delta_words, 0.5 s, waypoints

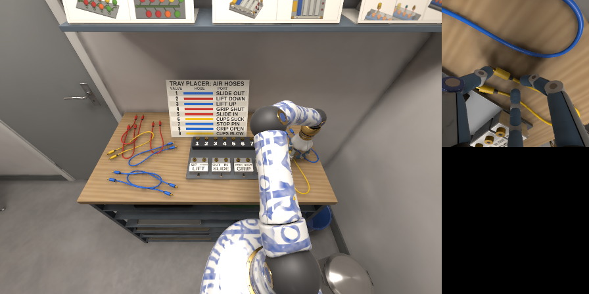R 365 706 536, 0 100 4, 19 4 -98, 39, tips 0 -49 146, 15 9 146, -15 9 146. Base. Head 0 50. Camera 732, 0 77 64, 100 0 0

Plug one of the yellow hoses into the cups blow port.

R right 2 down 10 away 4 ccw 1 open 1t500500500i500500500m500500500 B500500500
